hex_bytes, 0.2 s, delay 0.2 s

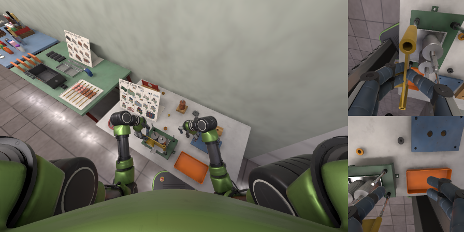R 90 733 278, -2 100 -2, 88 1 -47, 71, tips 0 -45 145, 12 44 147, -12 44 147. L -180 729 272, 19 94 -29, 50 16 85, 0, tips 0 7 145, 12 -7 146, -12 -8 146. Base. Head 0 60. Camera 1024, 0 87 50, 100 0 0

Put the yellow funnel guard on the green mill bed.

8008008008008008006CA80080080080080080080080080080C7FD835800800800FFF800800800800800800800800800800800800800800
